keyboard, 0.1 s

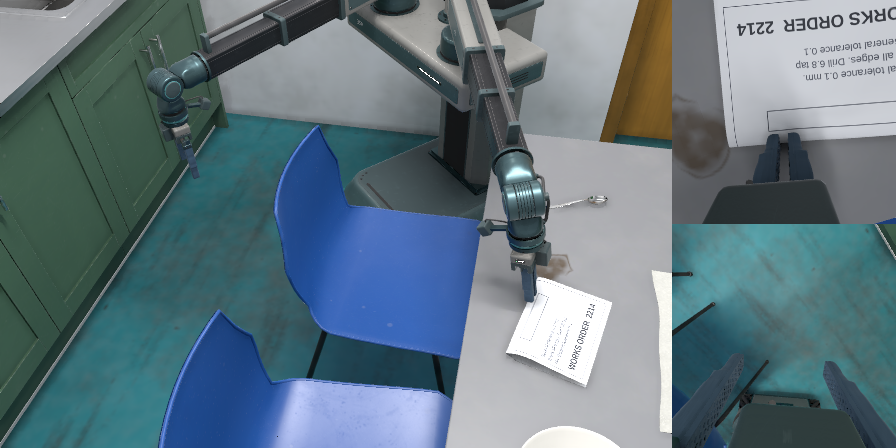R -452 1016 1263, 0 100 0, -49 0 87, 80. L 318 1011 791, 17 98 -10, -48 0 -88, 8. Camera 1756, -5 71 71, 100 7 0

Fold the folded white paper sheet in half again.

L> f1 i1 j2
